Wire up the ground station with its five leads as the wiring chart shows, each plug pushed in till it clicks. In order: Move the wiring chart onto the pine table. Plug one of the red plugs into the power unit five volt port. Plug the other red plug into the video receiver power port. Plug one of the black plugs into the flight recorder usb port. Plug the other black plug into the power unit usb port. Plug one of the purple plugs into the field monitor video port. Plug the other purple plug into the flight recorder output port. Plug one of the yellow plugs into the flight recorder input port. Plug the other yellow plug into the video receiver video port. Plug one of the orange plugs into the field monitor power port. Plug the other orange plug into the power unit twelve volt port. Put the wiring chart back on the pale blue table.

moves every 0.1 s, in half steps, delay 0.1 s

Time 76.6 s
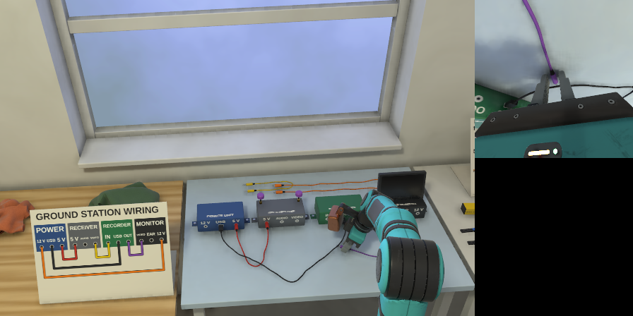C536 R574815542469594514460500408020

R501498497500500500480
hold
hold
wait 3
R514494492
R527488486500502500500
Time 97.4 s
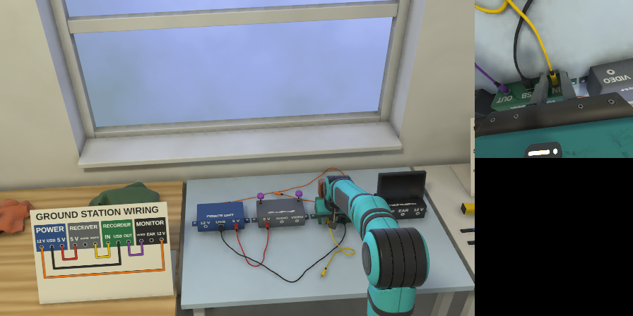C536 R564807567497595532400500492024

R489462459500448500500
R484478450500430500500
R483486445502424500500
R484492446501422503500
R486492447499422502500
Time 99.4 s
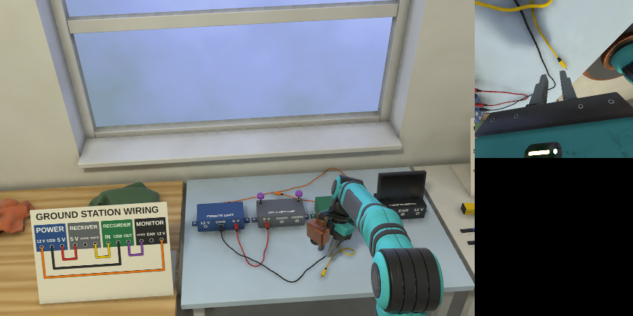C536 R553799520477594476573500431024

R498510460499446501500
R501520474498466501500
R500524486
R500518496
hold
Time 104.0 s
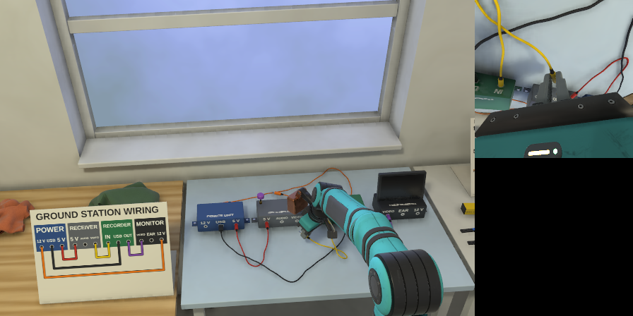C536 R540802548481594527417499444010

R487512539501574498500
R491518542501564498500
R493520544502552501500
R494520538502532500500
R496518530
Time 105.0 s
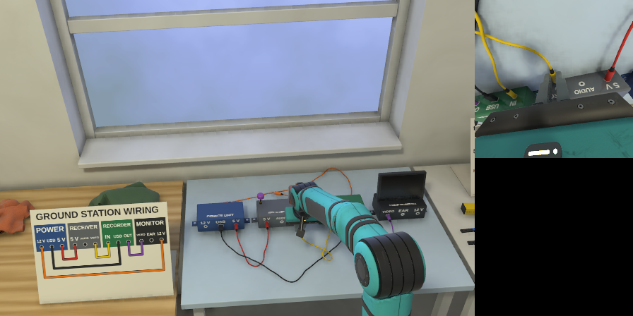C536 R537808560498594534400500494010

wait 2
R502496502
R502496508498500500500
R501496512
R501498512
R501498510
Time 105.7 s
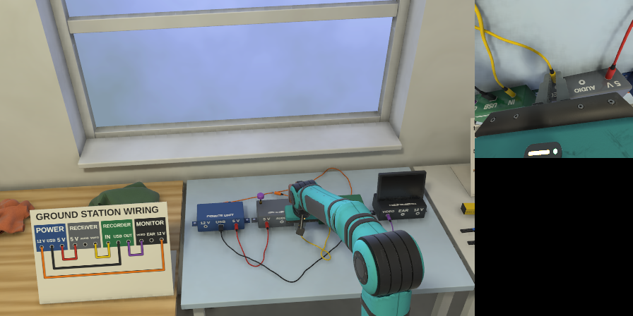C536 R537808562498594533400500494010

R501498510
R501496510
R501496512
R501496510
R501496512
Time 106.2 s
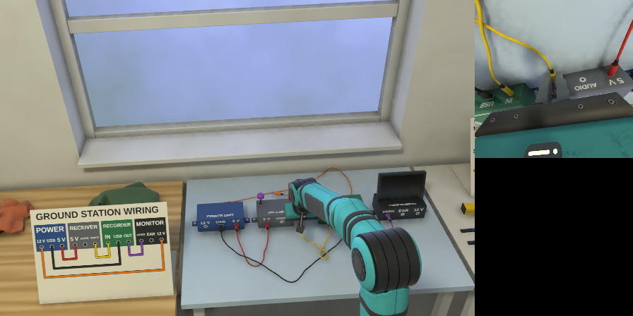C536 R537808565498595533400500494010

R501496510
R501496510
R501496512
R499498514
hold
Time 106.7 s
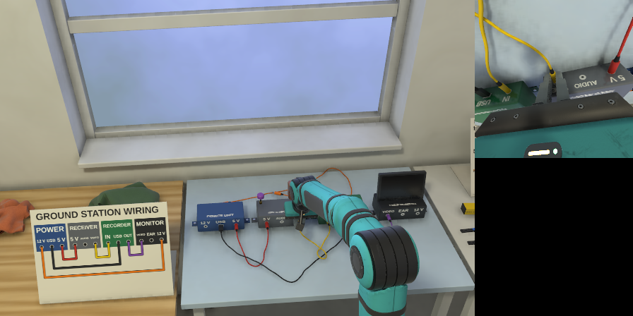C536 R536808567498595532400500494010

hold
R502498502
R502498496
hold
hold
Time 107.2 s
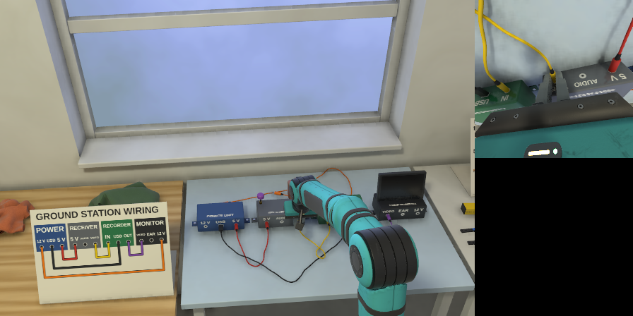C536 R536808567497594533400500494010

R502498496500500500515
R502498496500500500514
hold
hold
hold
hold
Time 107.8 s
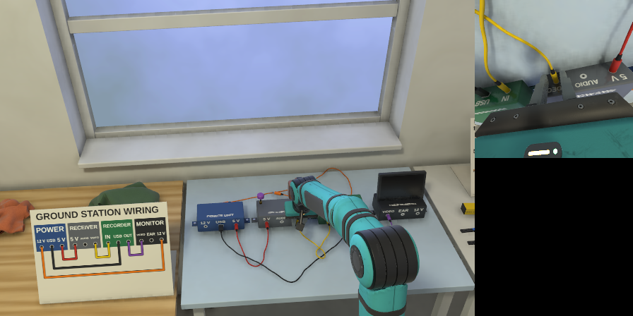C536 R537808567498594533400500494024

hold
R498474494
R497450492502496500505
R486414495502478500500
R476392504504460500500
R460380518504442500497
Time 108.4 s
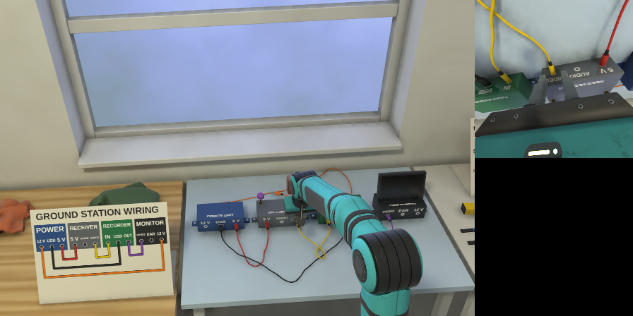C536 R534797567494594533401500483029

R445384527504432501500
R421406541503424503500
R399434551503422503500
R384462561504424505500
R379478565504428505500
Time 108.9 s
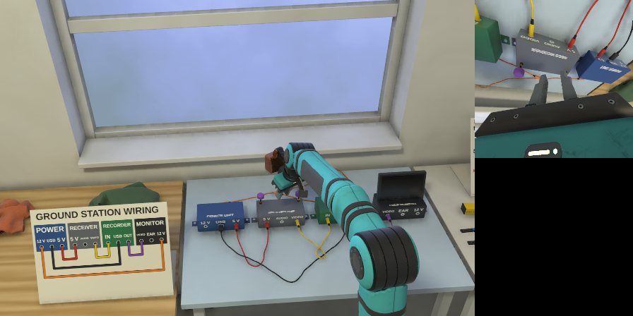C536 R517778576476593527425500434026

R378488566503430505500
R379496567503430506500
R380500566502430506500
R380506565501430506500
R383522563501428506500
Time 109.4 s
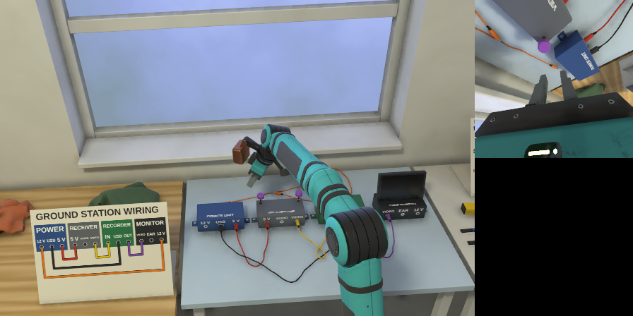C536 R490777591462592512469500405026

R390544556502424506500
R411574545501426506500
R436592531499430506500
R457596519498442506500
R472586512499456504500
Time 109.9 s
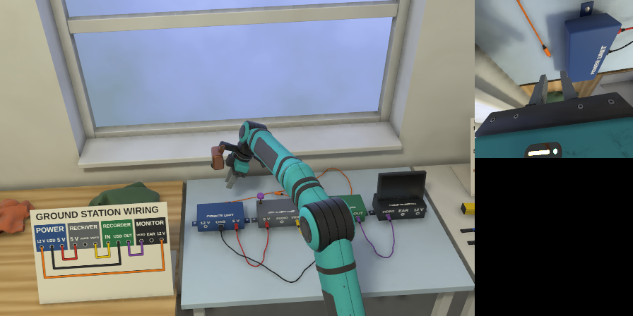C536 R472793600458590490523500403026

R485566505500476502500
R494546500
R501524498500498500500
R501508498
hold
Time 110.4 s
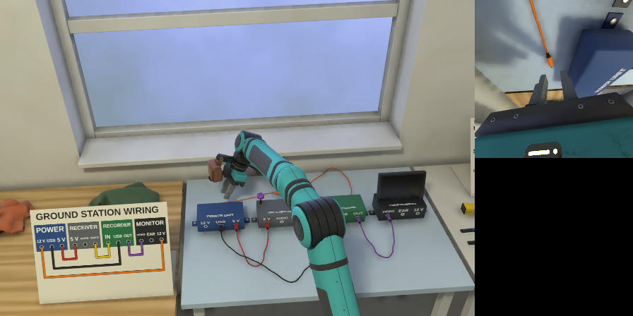C536 R470803601459590485533500406026

hold
R503512503500500500495
R504528506
R506544506
R505544504
R504536501
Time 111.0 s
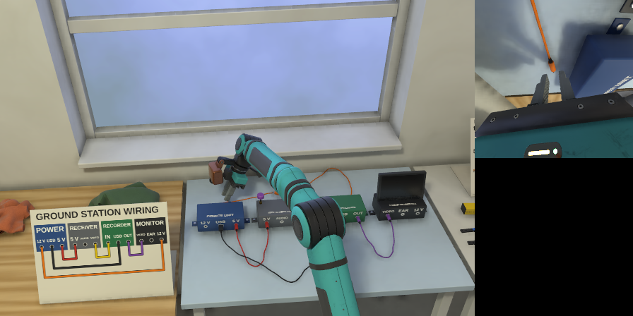C536 R470809602459590485533500406021

R502526501
R501514498
hold
hold
hold
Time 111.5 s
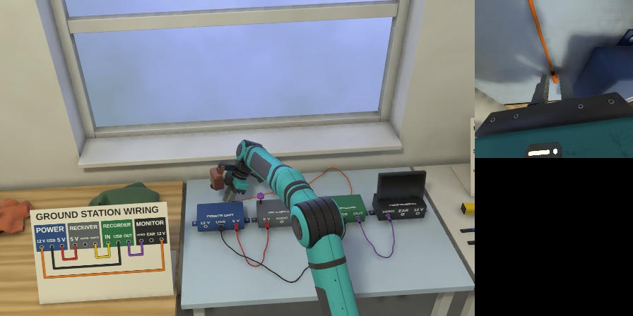C536 R471814603459590485533500406021

R501496498500502500479
hold
hold
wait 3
R500476500
R499452502
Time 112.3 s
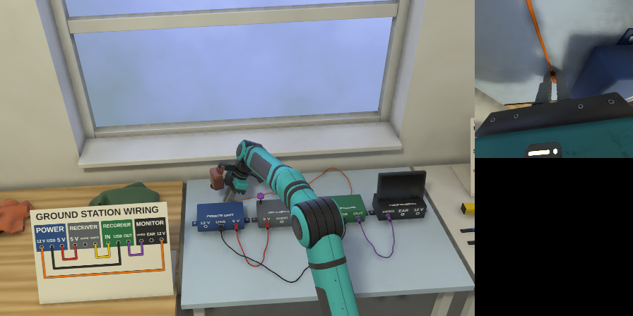C536 R471814603459590486532500405011

R501414503500508500500
R503390503500516500500
R514372502502524501500
R530370503502528501500
R555376504500528500500
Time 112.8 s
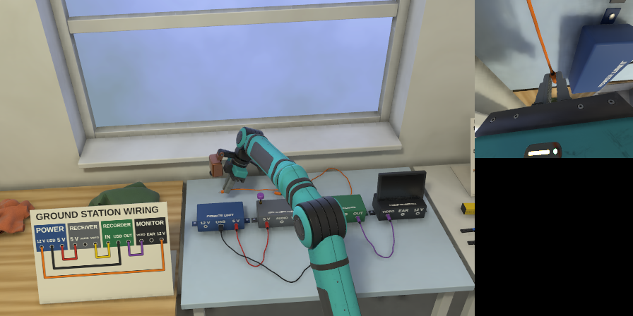C536 R472793604458590490523500403011

R578386508500528500500
R595398512500528500500
R605408513500528500500
R605414514500528500500
R606418516500528500500
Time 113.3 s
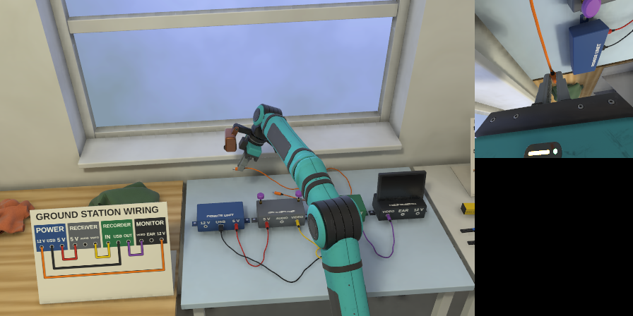C536 R490771606456590499501500400011

R610418513502528500500
R619422508502528500500
R626432498500528500500
R634440490500528500500
R636456487500526498500
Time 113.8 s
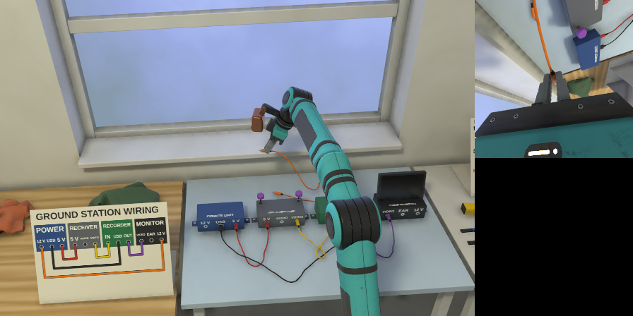C536 R515754609457590509480500402011

R635464488500526498500
R633472487499526498500
R635474483500528500500
R636478471502528499500
R636482458502530499500
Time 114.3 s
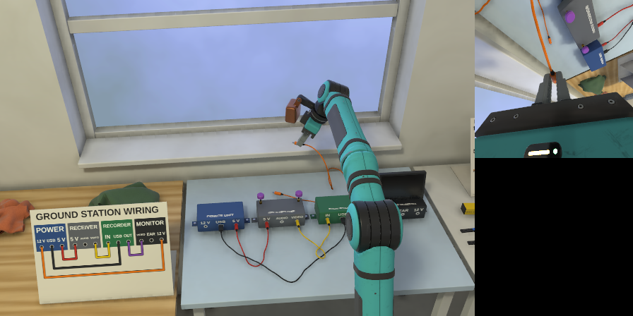C536 R545748606459590517460499408011

R621490438501530497500
R605500419499532498500
R579516401499530498500
R564530388499530498500
R556540382500528497500
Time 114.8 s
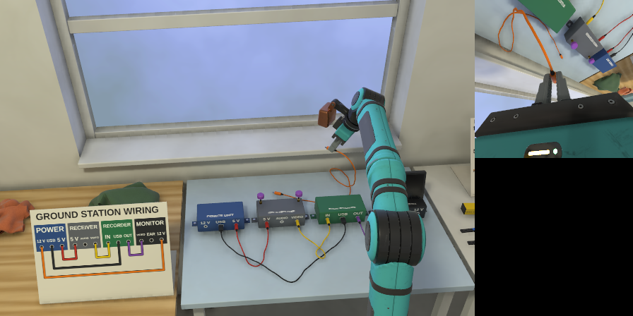C536 R569748591464590526440499420011

R555546381499528498500
R559554387500526500500
R562560393500526500500
R566566399499528499500
R570570404499528499500
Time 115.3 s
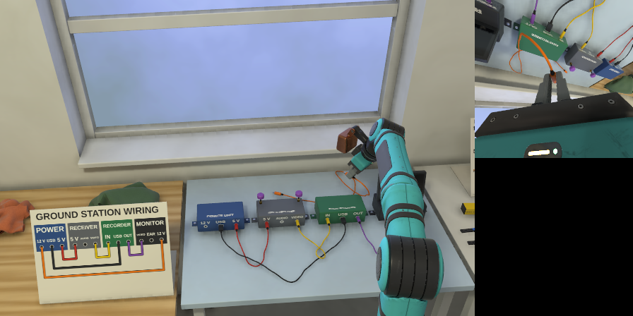C536 R581760566470590533425500434011

R576574410498528499500
R580574415500528497500
R588572430500528497500
R597570446499530497500
R607568467500530500500
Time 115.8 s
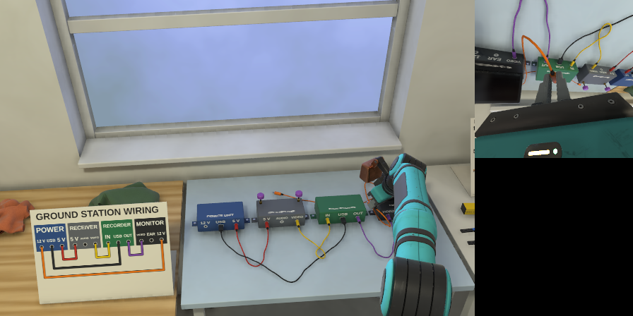C536 R599776548479590538413500452011

R616568486500530500500
R622562504500528500500
R626558520499528497500
R625554531499528497500
R619556540499528497500
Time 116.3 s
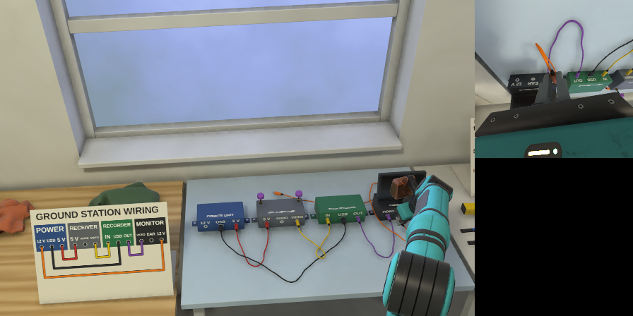C536 R624791547487590542404499472011

R607558556501528498500
R590556572500528498500
R567554579500522498500
R544546577500516498500
R522536561
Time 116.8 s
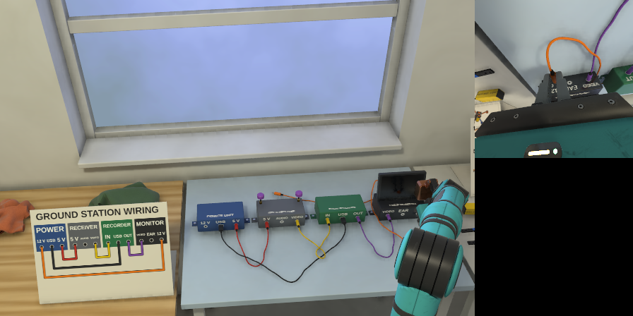C536 R645804560495590543400499491011

R507524543502504498500
R498512522
hold
hold
hold
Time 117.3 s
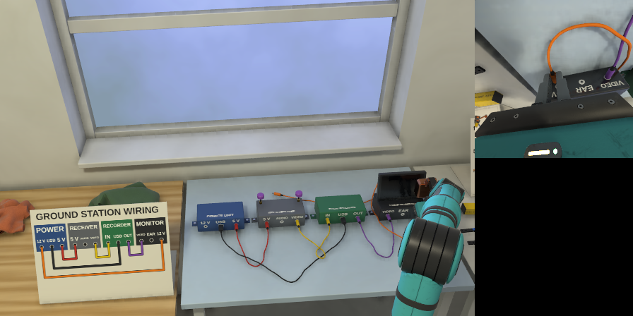C536 R647808568497590543400500494011

hold
hold
R498498500
hold
hold
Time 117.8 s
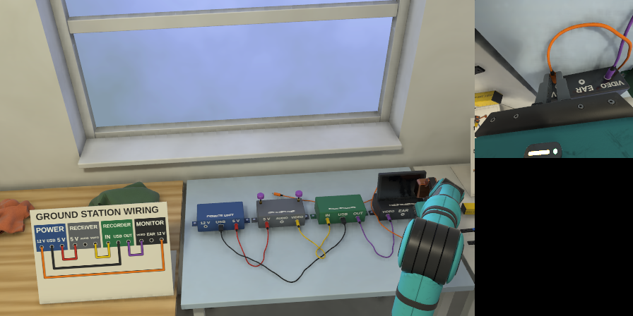C536 R647809568497590543400500494011

hold
hold
hold
hold
hold
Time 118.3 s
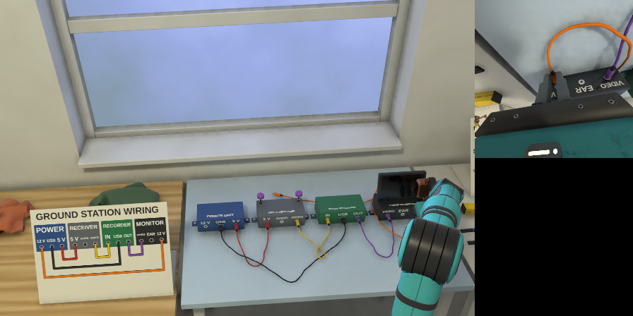C536 R647809568497590543400500494011

hold
hold
hold
hold
hold
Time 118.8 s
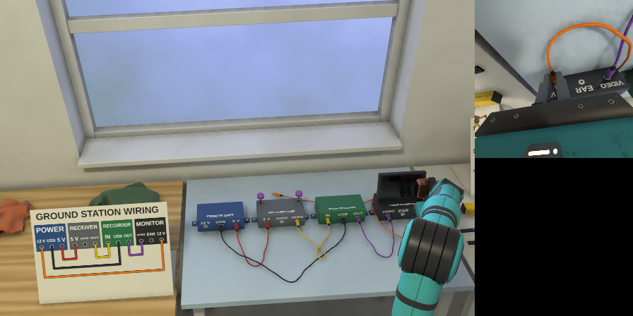C536 R647809568497590543400500494011

hold
hold
hold
hold
hold
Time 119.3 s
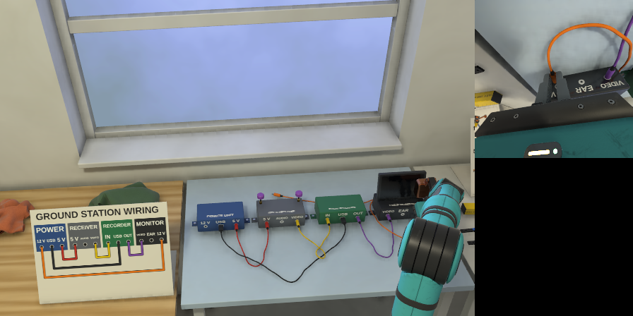C536 R647809568497590543400500494011

hold
hold
hold
hold
hold
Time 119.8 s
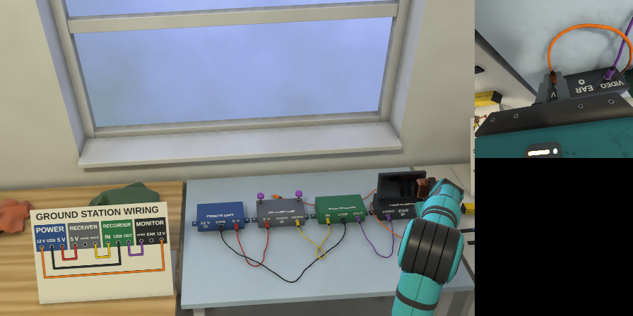C536 R647809568497590543400500494011

R498498500
R498496502
R498496506
R497496510
R497496512
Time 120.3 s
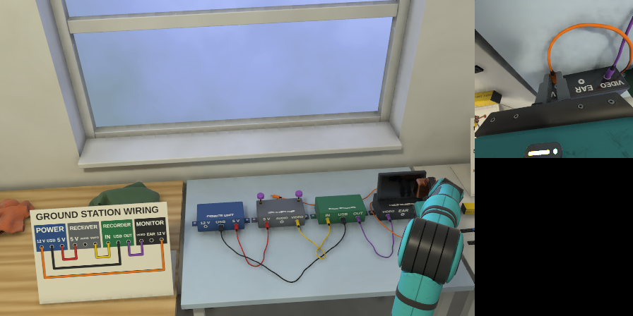C536 R646808569497590543400500494011

R499496514
R499496512
R499498512
R499498510
R499500512500500500500
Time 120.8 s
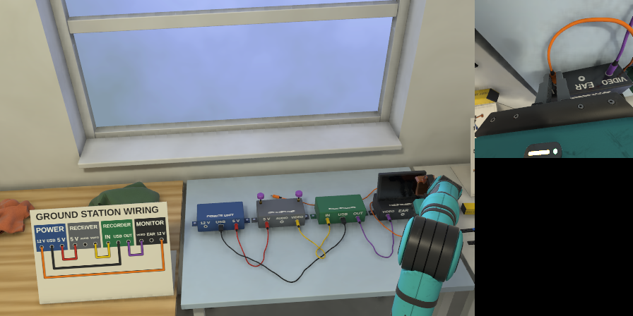C536 R646808571497590543400500494011

R499498514
R499498516
R499498516
hold
hold
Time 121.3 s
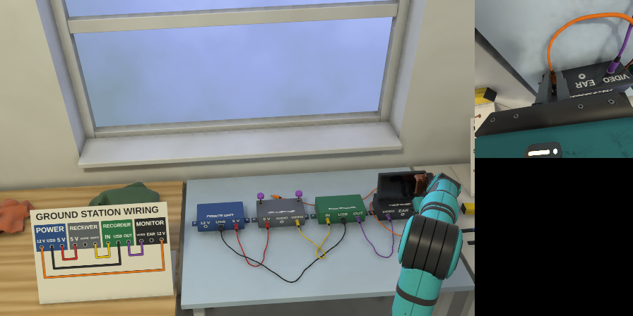C536 R646808573497591542400500493011

R498498502
R498498500
R498498498
hold
hold
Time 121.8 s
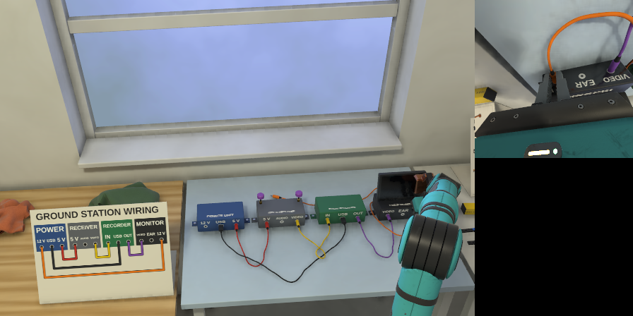C536 R646808573497590543400500494011

hold
hold
hold
hold
hold
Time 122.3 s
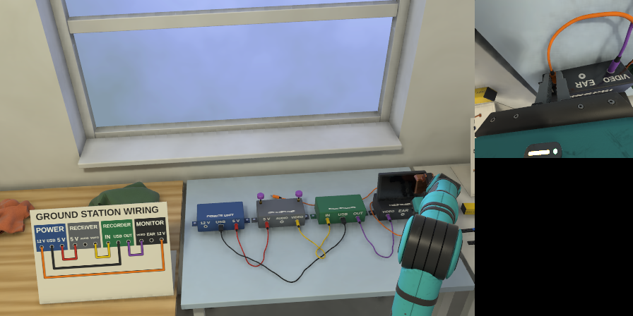C536 R646808573497590543400500494011

hold
hold
hold
hold
hold
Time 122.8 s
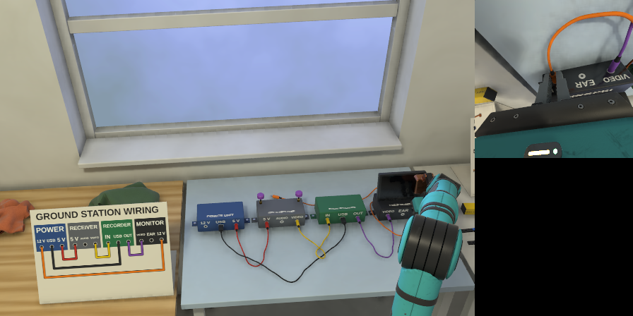C536 R646808573498590543400500494011

hold
hold
hold
hold
hold
